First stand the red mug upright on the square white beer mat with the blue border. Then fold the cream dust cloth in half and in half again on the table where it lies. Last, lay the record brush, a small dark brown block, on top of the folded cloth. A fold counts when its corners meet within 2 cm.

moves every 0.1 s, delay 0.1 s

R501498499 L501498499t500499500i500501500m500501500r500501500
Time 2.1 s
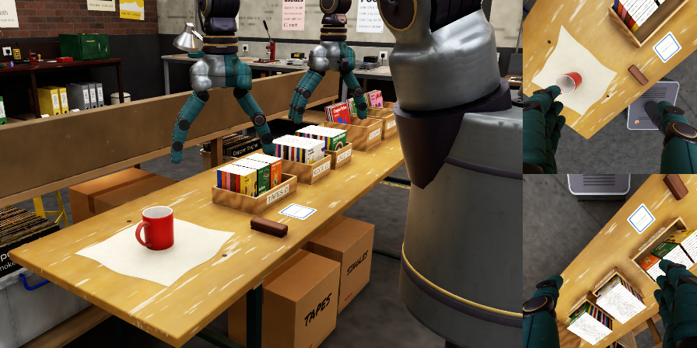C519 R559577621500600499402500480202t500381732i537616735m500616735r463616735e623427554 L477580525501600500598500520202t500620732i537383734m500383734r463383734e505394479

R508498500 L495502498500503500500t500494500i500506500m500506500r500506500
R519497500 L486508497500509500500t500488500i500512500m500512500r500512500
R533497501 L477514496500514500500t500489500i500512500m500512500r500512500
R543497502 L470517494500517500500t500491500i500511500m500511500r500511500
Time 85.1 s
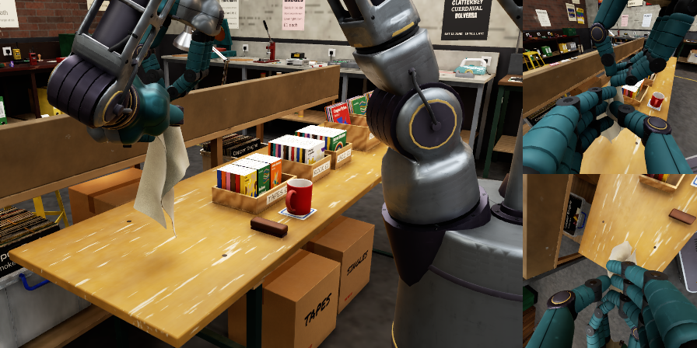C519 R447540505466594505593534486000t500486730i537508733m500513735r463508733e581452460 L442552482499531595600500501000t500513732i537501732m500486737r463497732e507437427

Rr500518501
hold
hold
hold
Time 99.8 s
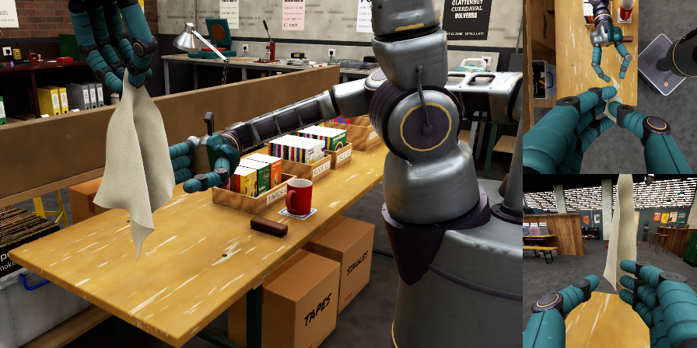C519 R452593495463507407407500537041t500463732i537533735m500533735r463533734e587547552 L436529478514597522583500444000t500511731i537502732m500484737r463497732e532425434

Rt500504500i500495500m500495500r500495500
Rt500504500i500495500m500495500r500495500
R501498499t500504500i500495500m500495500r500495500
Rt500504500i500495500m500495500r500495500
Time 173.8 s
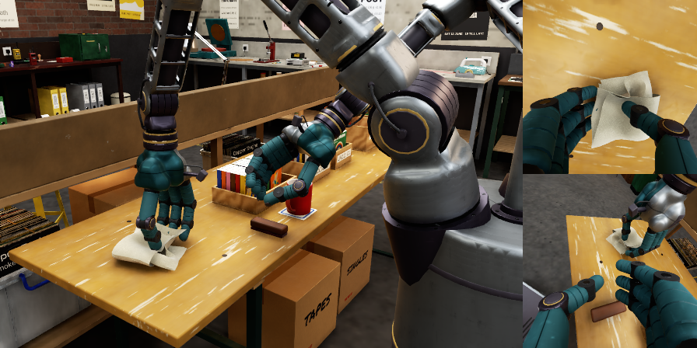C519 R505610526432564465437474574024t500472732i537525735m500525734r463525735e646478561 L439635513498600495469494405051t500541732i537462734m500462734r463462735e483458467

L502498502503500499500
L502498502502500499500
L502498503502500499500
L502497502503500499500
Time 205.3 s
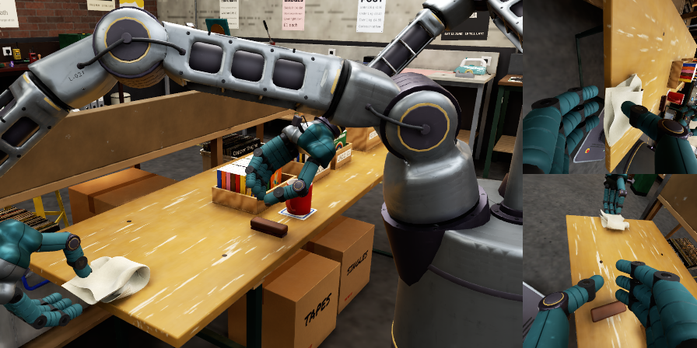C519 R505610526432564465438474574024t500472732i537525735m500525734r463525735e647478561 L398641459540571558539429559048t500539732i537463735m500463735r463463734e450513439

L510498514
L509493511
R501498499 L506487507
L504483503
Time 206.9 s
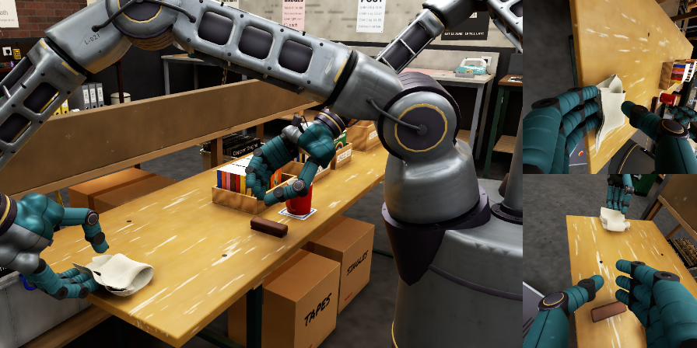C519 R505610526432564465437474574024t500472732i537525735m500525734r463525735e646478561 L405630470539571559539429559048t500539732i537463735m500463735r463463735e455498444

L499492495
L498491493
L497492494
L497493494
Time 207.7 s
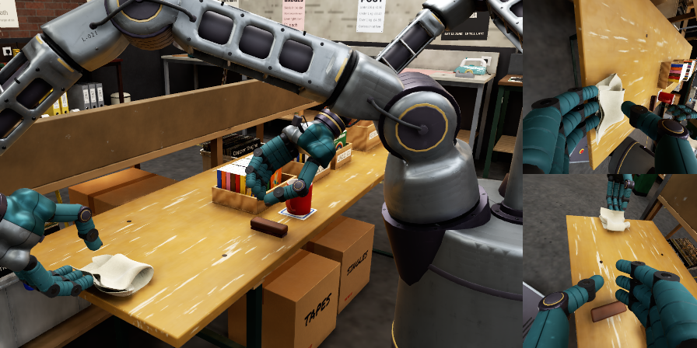C519 R505610526432564465437474574024t500472732i537525735m500525734r463525735e646478561 L403627466539571559539429559048t500539732i537463735m500463735r463463735e455497443

hold
L503499501494500504500e506487515
L505499503488500508500
L506498506485500511500
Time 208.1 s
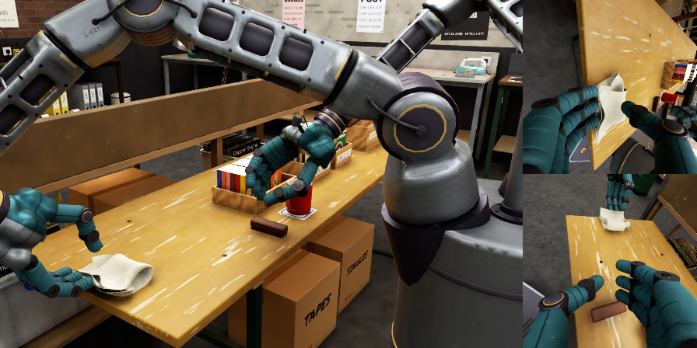C519 R504610526432564465437474574024t500472732i537525735m500525734r463525735e647478561 L403628467537575555541434562048t500539732i537463735m500463735r463463734e455496445

R502498500 L504499504484500511500
L503500504484501510500
L503501504484501510500
L504501504484501510500
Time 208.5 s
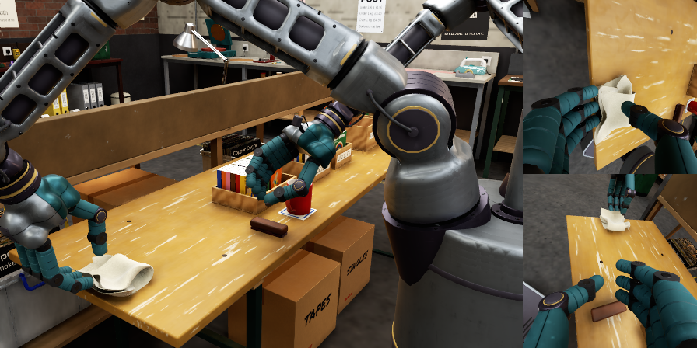C519 R505610526432564465437474573024t500472732i537525735m500525734r463525735e646478561 L405629468524589538549455574048t500539732i537463735m500463735r463463734e464479455

R501498499 L504501504484500510500
L503501504484500510500
L503502504484501510500
L503503504484501510500
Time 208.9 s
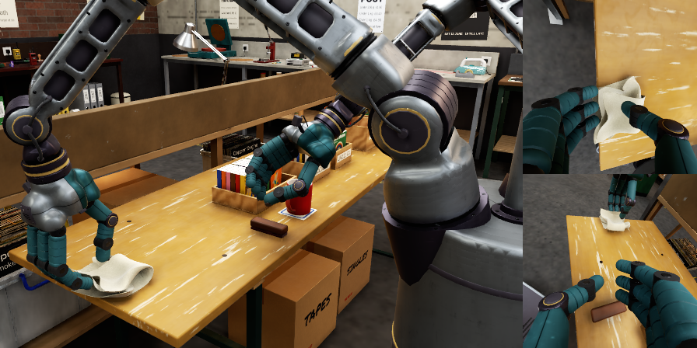C519 R505610526432564465437474574024t500472732i537525735m500525734r463525735e646478561 L405631469511598518554479582048t500539732i537463735m500463735r463463734e474468465

L503504504484500510500
L503504504484500510500
L503503503484500509500
L502501502489501506500
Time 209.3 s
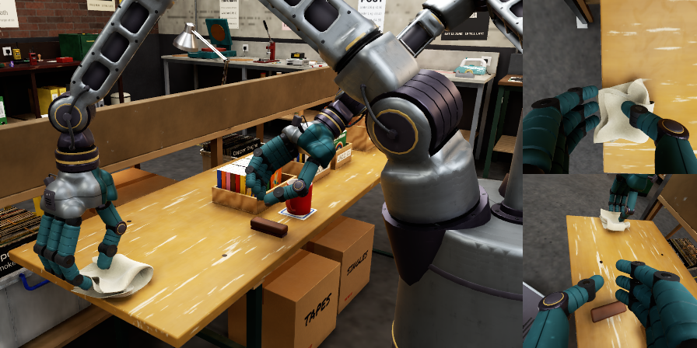C519 R505610526432564465437474574024t500472732i537525735m500525734r463525735e646478561 L406634470497600497555505584048t500539732i537463735m500463735r463463734e482464479

hold
L500499498
R501498498
hold
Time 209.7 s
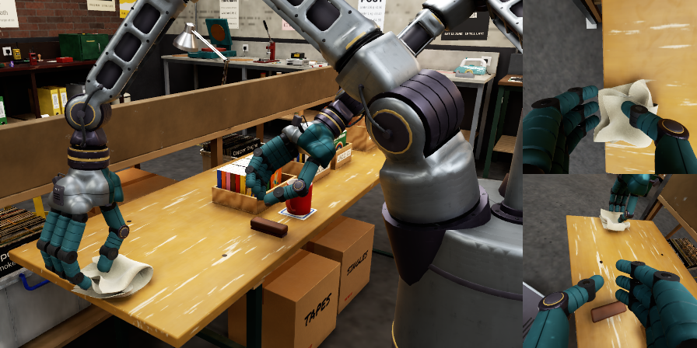C519 R505610526432564465438474574024t500472732i537525735m500525734r463525735e646478561 L406634470493599490555512582048t500539732i537463735m500463735r463463734e486464487

L501498500500499499500t500498500i500503500m500503500r500503500
L499500498503499495500t500495500i500506500m500505500r500505500
R501499500 L497501497505500490500m500505500
L497502497506500488500t500495500i500506500m500505500r500505500
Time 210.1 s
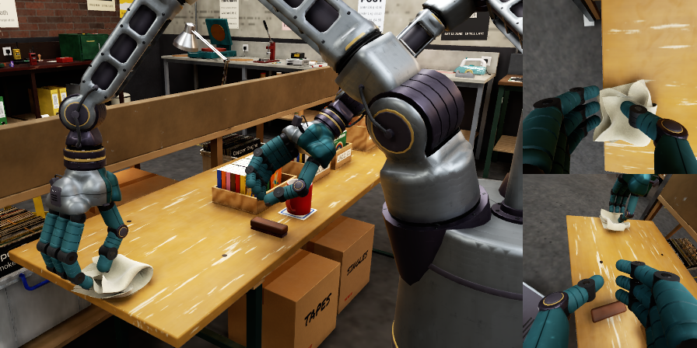C519 R505610526432564465437474574024t500472732i537525735m500525734r463525735e646478561 L405635469498600491555508583042t500537732i537467735m500466735r463467734e485466487

R501498499 L499501499504500489500t500496500i500506500m500505500r500505500
L502500502503500494500t500496500i500506500m500505500r500505500
R502498499 L504498504t500496500i500506500m500505500r500505500
L504498503t500496500i500506500m500505500r500505500
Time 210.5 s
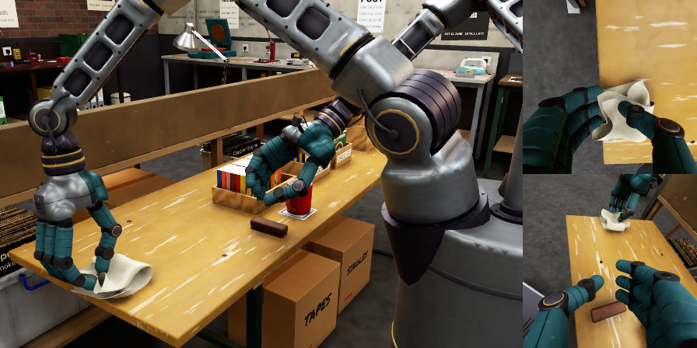C519 R504610526432564465438474574024t500472732i537525735m500525734r463525735e646478561 L405636470511599497555497583031t500532732i537474735m500472735r463472734e477472483

L504498503t500496500i500506500m500505500r500505500
L504498503t500496500i500506500m500505500r500505500
L504497503499500501500t500496500i500506500m500505500r500505500
L503497503498500501500t500496500i500506500m500505500r500505500
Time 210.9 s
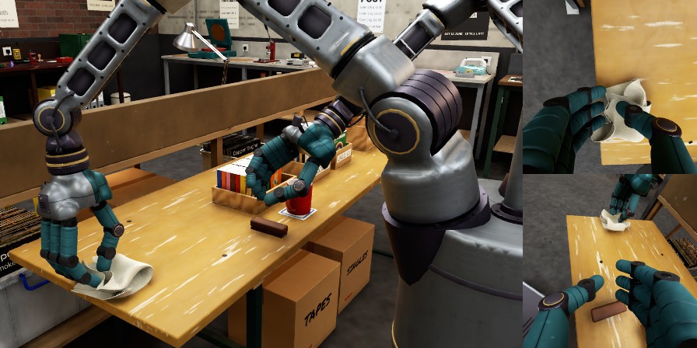C519 R505610526432564465437474574024t500472732i537525735m500525734r463525735e646478561 L407636472510599497555497583021t500527732i537481735m500478735r463478735e478471483

L503497504497500502500t500496501i500506500m500505500r500505500
L503497504497500502500t500496501i500506500m500505500r500505500
R501498499 L504497504497500502500t500495500i500506500m500505500r500505500
L504498503496500502500t500494500i500506500m500505500r500505500
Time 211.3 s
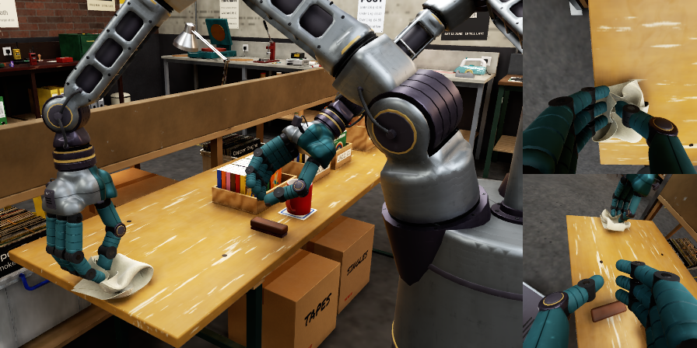C519 R505610526432564465437474574024t500472732i537525735m500525734r463525735e646478561 L407635473508599493555501583011t500523732i537488735m500484735r463484735e480470486

L504498503496500503500t500494500i500506500m500506500r500505500
L503498503497500502500t500494500i500505499m500506500r500505500
Lt500494499m500506499r500505500
Lt500498499m500504499r500505500
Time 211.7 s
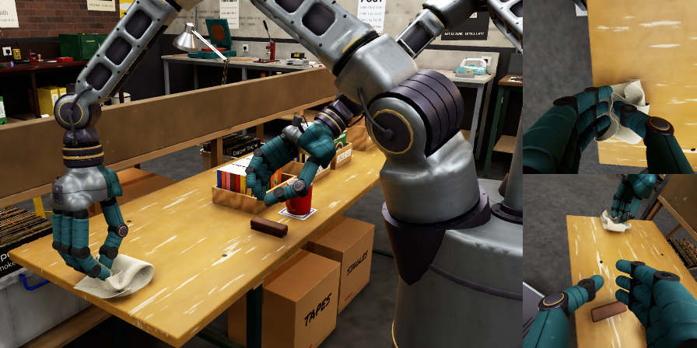C519 R505610526432564465437474574024t500472732i537525735m500525734r463525735e646478561 L408635474505599489555507583003t500518733i537494735m500487736r463490735e483469490

Lt500495498i500503499m500505498r500501499
Lt500490496i500505498m500508497r500503498
Lt500485494i500507497m500510496r500504498
Lt500484493i500507497m500511495r500505498
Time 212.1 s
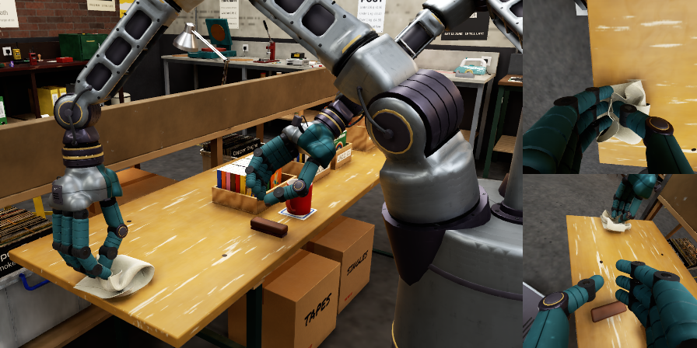C519 R505610526432564465437474574024t500472732i537525735m500525734r463525735e646478561 L408635474505599488555507583002t500518733i537496734m500487736r463494733e483470491

hold
hold
Lm500512496
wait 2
L500496497506499497500
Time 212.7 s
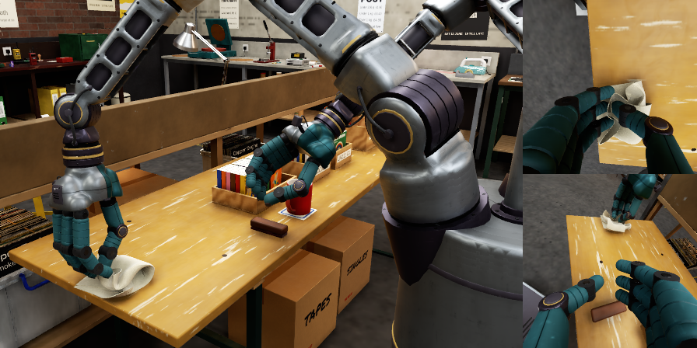C519 R505610526432564465437474574024t500472732i537525735m500525734r463525735e646478561 L408635474505599488555507583002t500516732i537497734m500486736r463497732e483470491

L499494494512499495500
L497492489515499493500
R501498499 L498491491516498493500
L498491492516498493500
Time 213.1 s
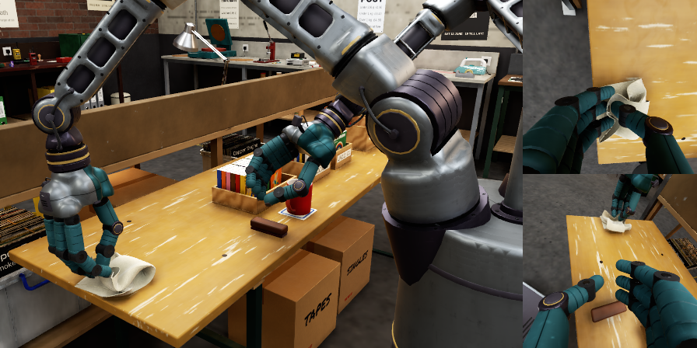C519 R505610526432564465438474574024t500472732i537525735m500525734r463525735e646478561 L408634473513599503554490583002t500516732i537498733m500486736r463498732e478469480

L498492492516498494500
L498494492516498494500
L498497492517497493500
L498499492517497493500
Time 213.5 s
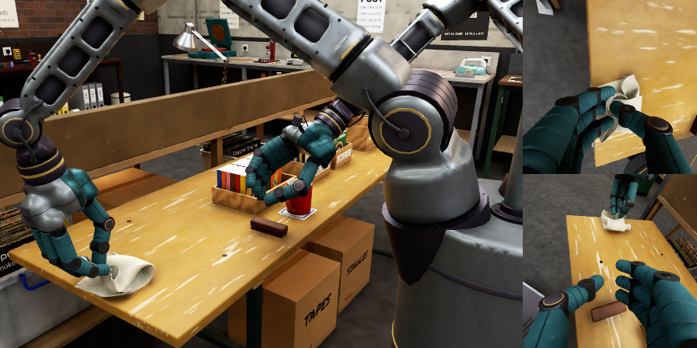C519 R505610526432564465437474574024t500472732i537525735m500525734r463525735e646478561 L407631471521595524550468580001t500514731i537499733m500485737r463498732e471472467

L498500492516497494500
L499500493516497494500
L500500493515497494500
L500500495511498496500
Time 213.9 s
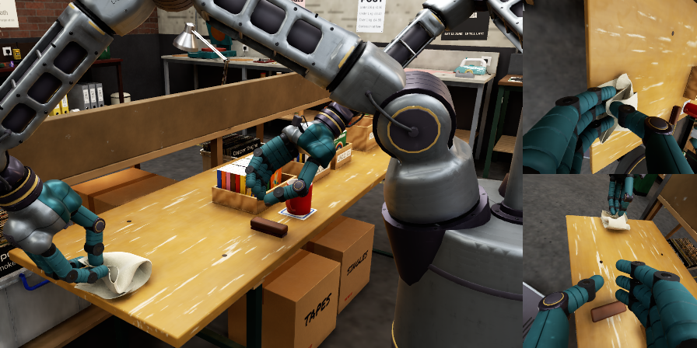C519 R505610526432564465438474574024t500472732i537525735m500525734r463525735e646478561 L406631469529585544543447573001t500514731i537500733m500485737r463498732e463482455

hold
hold
hold
hold
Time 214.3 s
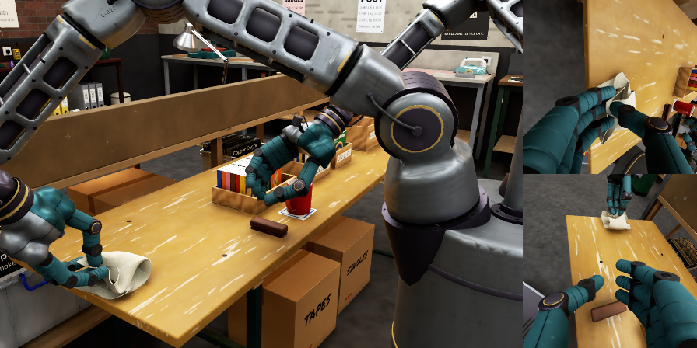C519 R505610526432564465437474574024t500472732i537525735m500525734r463525735e646478561 L406632469530581550541441570001t500514731i537500733m500485737r463498732e460487450

L501498498
hold
L501498498
hold
hold
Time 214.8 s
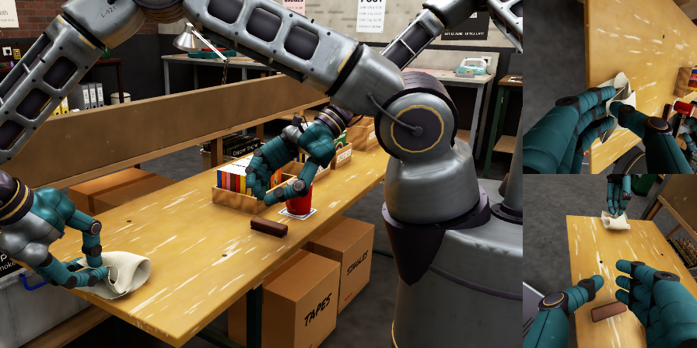C519 R505610526432564465437474574024t500472732i537525735m500525734r463525735e646478561 L406632468530581550541441570001t500514731i537500733m500485737r463498732e460487450

hold
L500500498500502500500
L498502496500504500500
L496503495500504500500
L497503496500504500500
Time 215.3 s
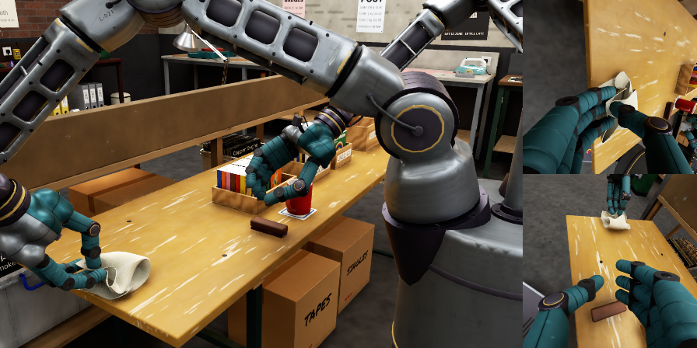C519 R505610526432564465438474574024t500472732i537525735m500525734r463525735e646478561 L405633468532581549544441568001t500514731i537500733m500485737r463498732e459489450

hold
L501499499
L501498499500500501500
hold
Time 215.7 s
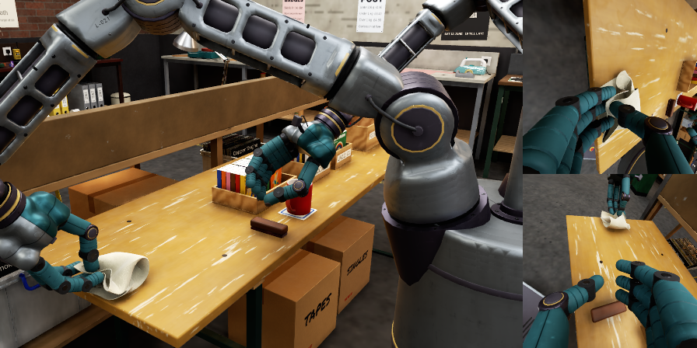C519 R505610526432564465437474574024t500472732i537525735m500525734r463525735e646478561 L404634467534581548545441567000t500514731i537500732m500485737r463498732e457491450

hold
L501497500i500501499r500499500
L501496500t500494497i500495500m500508496r500494501
L500495499t500505499i500484502m500498497r500485502
L500495498t500513501i500482502m500491498r500480503
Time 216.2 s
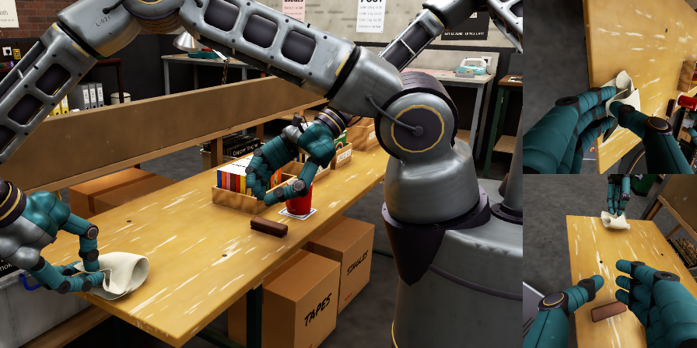C519 R505610526432564465437474574024t500472732i537525735m500525734r463525735e646478561 L404633467533581548546441567001t500514731i537499732m500485737r463496732e458491450

L500495497t500514502i500480502m500490499r500483502
L500496497t500510501i500488501m500492500
L498496494m500497500
L495496491r500499500
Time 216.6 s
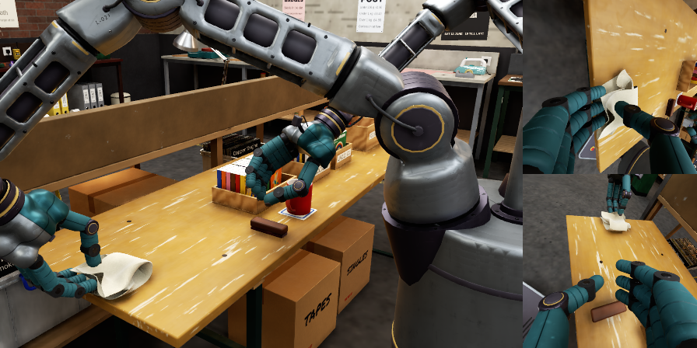C519 R505610526432564465437474574024t500472732i537525735m500525734r463525735e646478561 L404632466533581548546442567022t500526732i537477735m500476735r463476735e458490449

L492495487499500501500
L491494485497500502500
L491488483493499505500
L493481484490498508500
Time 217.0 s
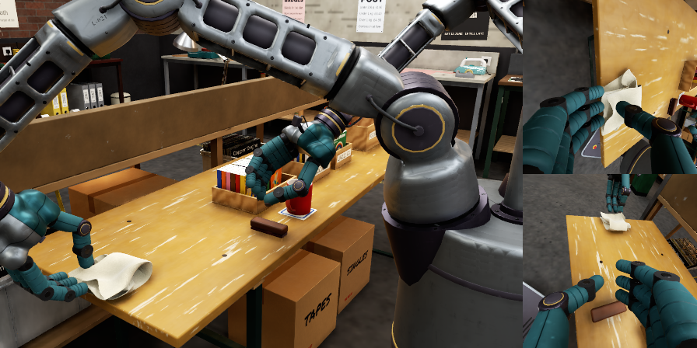C519 R505610526432564465437474574024t500472732i537525735m500525734r463525735e646478561 L400631461532582546547443568024t500528732i537476735m500475735r463475735e457491448

L497472489487499509500
L501467495486500509500
L505466503486500509500
L509470507487500508500
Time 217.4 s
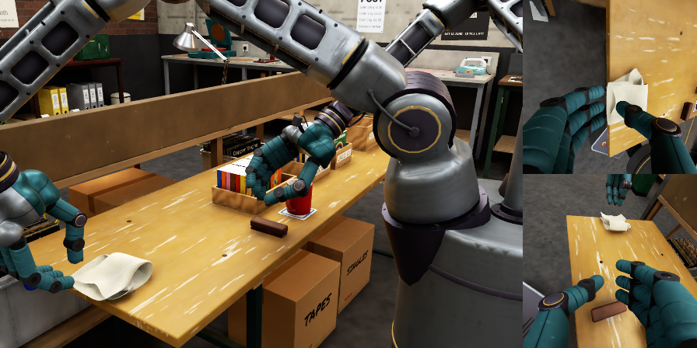C519 R505610526432564465437474573024t500472732i537525735m500525734r463525735e646478561 L398622456521592533551461577024t500528732i537475735m500475735r463475735e466476453

L507481507492501505500
L503491503
L500498499499501499500
hold
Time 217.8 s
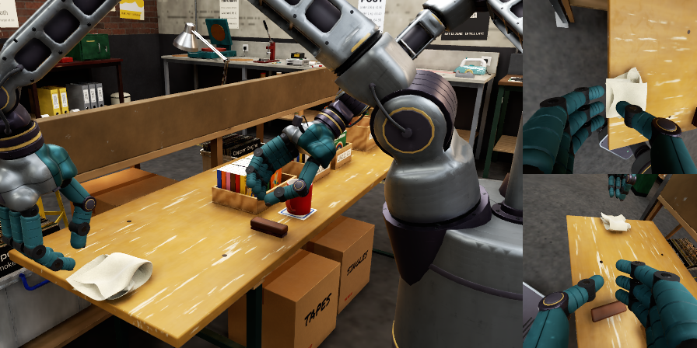C519 R505610526432564465437474573024t500472732i537525735m500525734r463525735e646478561 L400615458513597522553474581024t500528732i537475735m500475735r463475735e476463458

L502498500
hold
hold
L501499502501506500500
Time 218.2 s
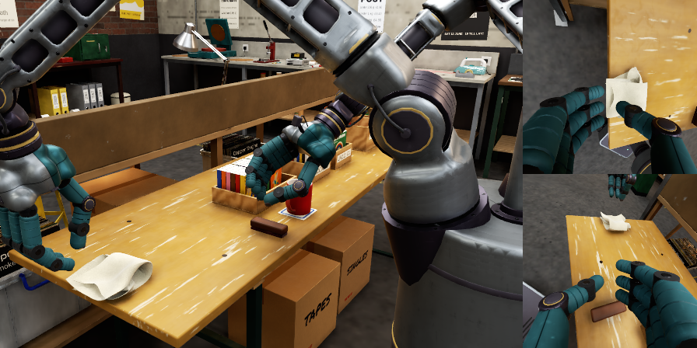C519 R505610526432564465438474574024t500472732i537525735m500525734r463525735e646478561 L400615458514597522554474580024t500528732i537475735m500475735r463475735e476464458

L500500505501514501500
L500500507502518501500
L500499508502519501500
L500499507502519501500
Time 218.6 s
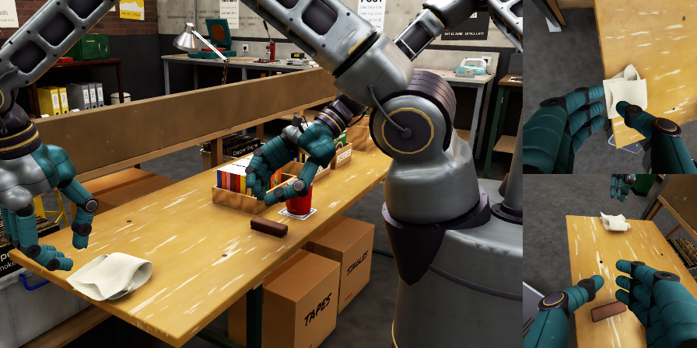C519 R505610526432564465437474574024t500472732i537525735m500525734r463525735e646478561 L399615460517596521566474570024t500528732i537475735m500475735r463475735e474466458

L501500508502519501500
L501500507502519501500
L501500507502518501500
L499499507502518502500
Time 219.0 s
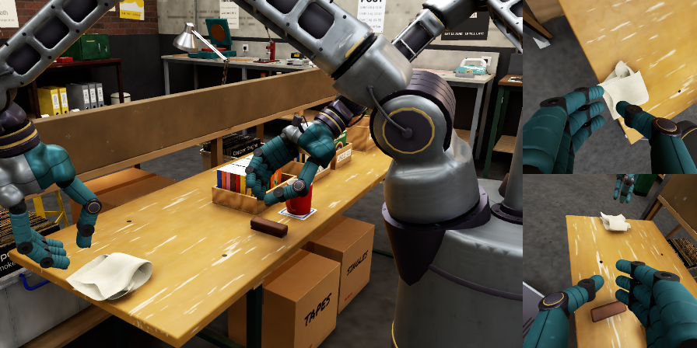C519 R505610526432564465437474574024t500472732i537525735m500525734r463525735e646478561 L399616463521596518584473547024t500528732i537475735m500475735r463475735e472468459

L500500507503519501500
L501501508503519501500
L501501507502518501500
L500501507502518502500
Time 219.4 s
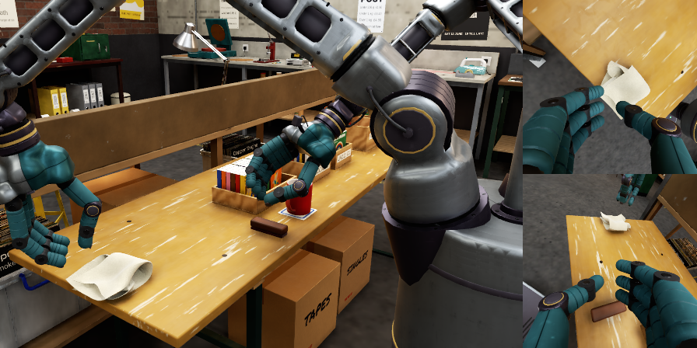C519 R505610526432564465438474574024t500472732i537525735m500525734r463525735e646478561 L399617466524596515594473521024t500528732i537475735m500475735r463475735e471471459

L500502506502518502500
L501503506502519501500
L501504505502519501500
L501505505502518501500
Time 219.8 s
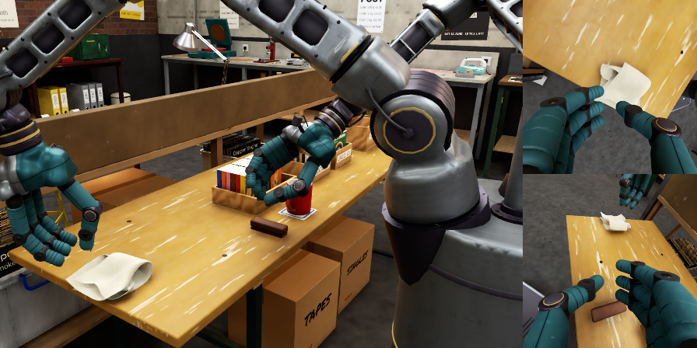C519 R505610526432564465437474574024t500472732i537525735m500525734r463525735e646478561 L399619469526596511596475493024t500528732i537475735m500475735r463475735e470473461

L501505503502518501500
L501505503502518502500
L501505502502518502500
L501506501502518501500
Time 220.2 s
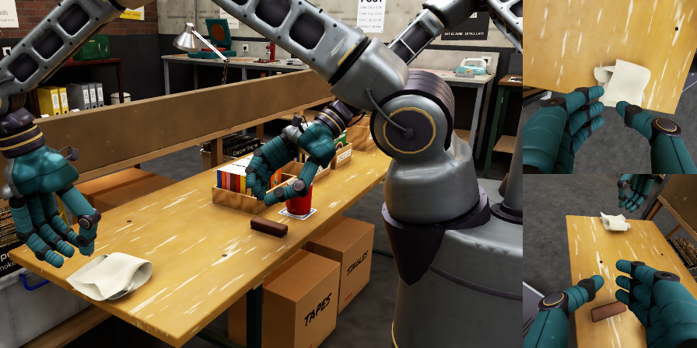C519 R505610526432564465437474574024t500472732i537525735m500525734r463525735e646478561 L399622471527596507591477466024t500528732i537475735m500475735r463475735e468475462

L501508501502516501500
L501511500501510501500
L501513499
L501514499
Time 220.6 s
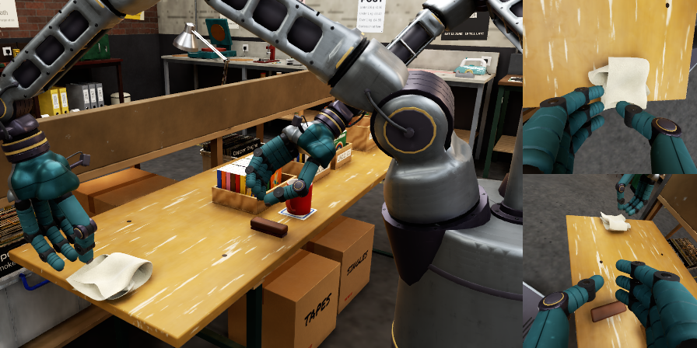C519 R505610526432564465437474574024t500472732i537525735m500525734r463525735e646478561 L399626472527596503582479446024t500528732i537475735m500475735r463475735e467477462

L502514499
L504511498500500502500
L506507496500501503500
L508504495500501505500
